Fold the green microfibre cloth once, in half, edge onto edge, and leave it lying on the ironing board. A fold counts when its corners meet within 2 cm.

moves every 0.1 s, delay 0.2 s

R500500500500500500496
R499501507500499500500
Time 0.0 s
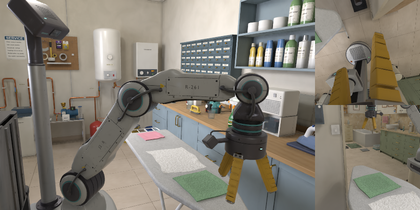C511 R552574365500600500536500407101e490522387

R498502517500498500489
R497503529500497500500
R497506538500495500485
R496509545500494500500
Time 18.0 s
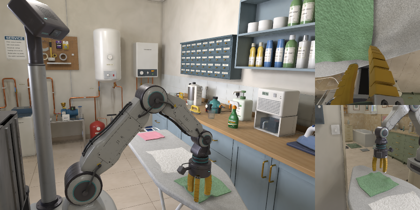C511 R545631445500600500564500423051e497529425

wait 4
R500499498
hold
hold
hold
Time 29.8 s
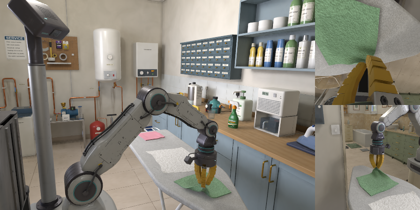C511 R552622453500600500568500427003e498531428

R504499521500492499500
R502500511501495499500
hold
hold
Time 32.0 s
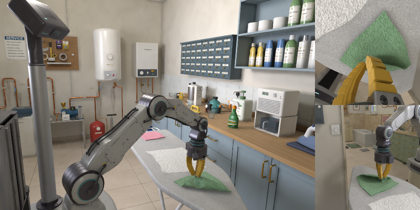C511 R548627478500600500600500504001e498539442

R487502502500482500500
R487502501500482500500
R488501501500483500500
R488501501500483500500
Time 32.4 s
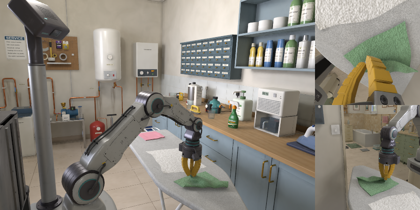C511 R542628480500600500595500531001e495537443

R486502501500482500500
R485502500500482500500
R485502499500483500500
R485503499500484500500
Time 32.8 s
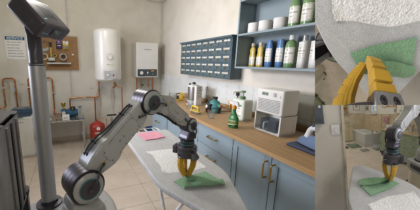C511 R536628480500600500583500555001e492534443

R491502499500490500500
hold
hold
hold
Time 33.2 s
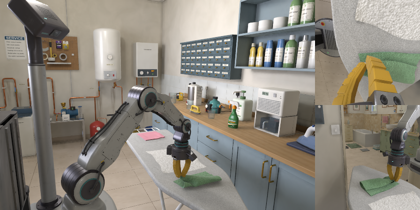C511 R530629481500600500569500572001e489532443

hold
hold
R495498501
R491497502
R493497502
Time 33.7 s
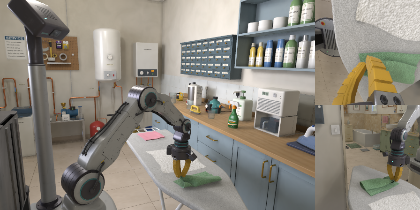C511 R530629481500600500569500572001e489532443

R498499500
hold
hold
hold
R498500500
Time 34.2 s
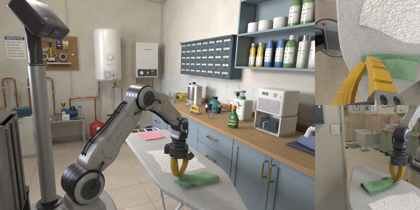C511 R528629482500600500569500572001e488531443

R496500501
hold
hold
hold
hold
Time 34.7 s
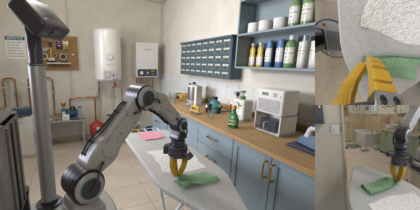C511 R527629482500600500569500572001e487531443

hold
R500499499500500500530
hold
hold
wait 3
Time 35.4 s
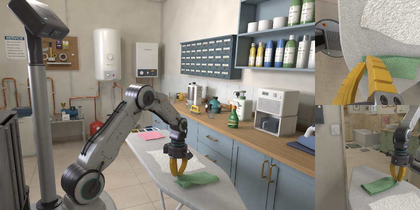C511 R527629482500600500569500572008e487531443

hold
hold
R501499499500500500508
R501494499
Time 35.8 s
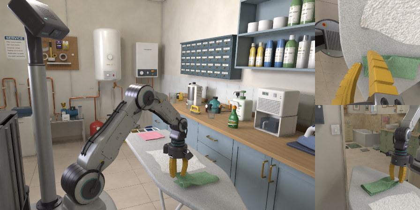C511 R527629482500600500569500572031e487531443

R500486499500500500518
R500478499
R500475499500500500527
R500471499
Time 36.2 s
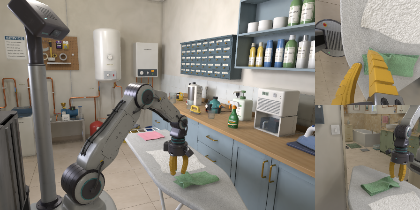C511 R527623482500600500569500572040e485529442

R500468499500500500518
R500468499
R500471499500500500504
R501475499
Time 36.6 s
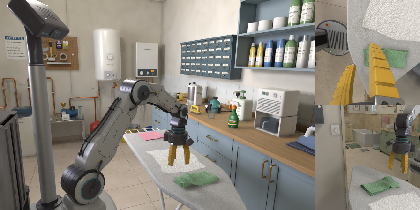C511 R527611482500600500569499572068e483526439

R501480499
R501488499
hold
hold
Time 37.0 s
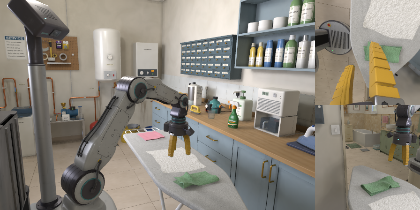C511 R527601482501600500569499572071e481523437

R498502499500507501500
R497502499500515501503
R496503499500518500500
R496505499500518500500
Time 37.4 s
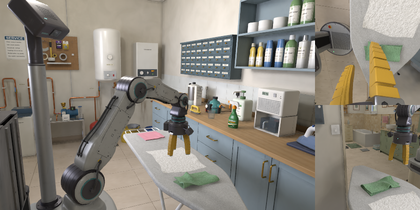C511 R526601482500600500575500567071e480523437

R496507499500517500500
R496508500500517500500
R496508500500518500500
R496509499500518500503
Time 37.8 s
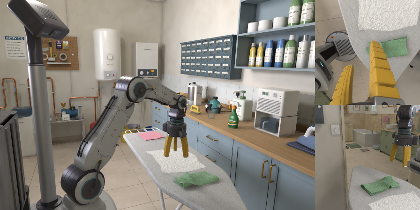C511 R524604482500600500591500541075e480523438

R496511499500517500500
R496512499500517500500
R496512499500517500500
R497512499500517500500
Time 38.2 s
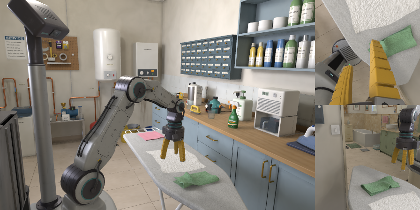C511 R522608483500600500598500519078e479523438

R497513500500518500500
R496514500500518500503
R496515499500517500500
R496515499501517500504
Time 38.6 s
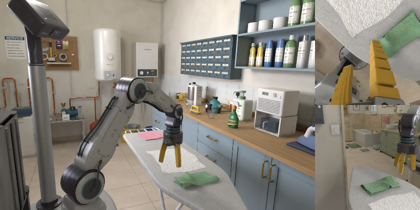C511 R521614483500600500600500492078e480524439

R496515499500517500500
R496516499500517500504
R496519499500518500500
R496520500501518500500
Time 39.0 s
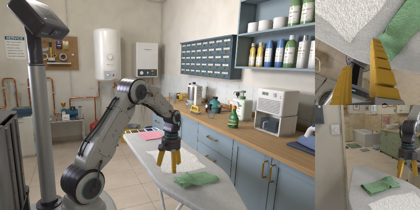C511 R519621483500600500594500466085e480525441

R497521500501516500500
R497518499500513500500
R499510499500507500500
R500503499
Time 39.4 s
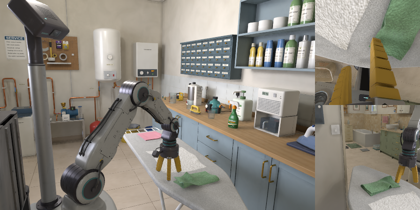C511 R517630483500600500582500443085e482528444

R500500499
hold
hold
R499502499
R497504499
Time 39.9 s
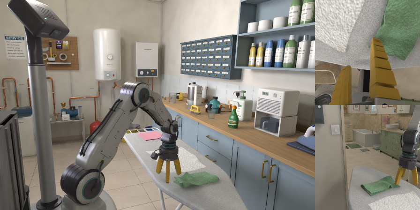C511 R517632483500600500580500440085e482529445

R497504499
R497504499
R498504499
R500504499
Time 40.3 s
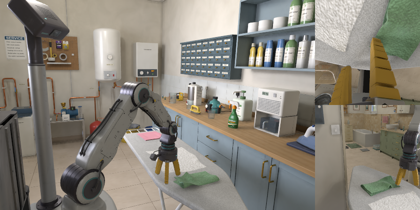C511 R515633483500600500580500440085e482529445

R501504499
R501505499
R500505499
R500504499
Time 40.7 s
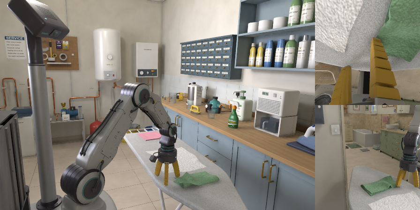C511 R515635483500600500580500440085e483530446

R500505499
R500500499
R500499499
hold
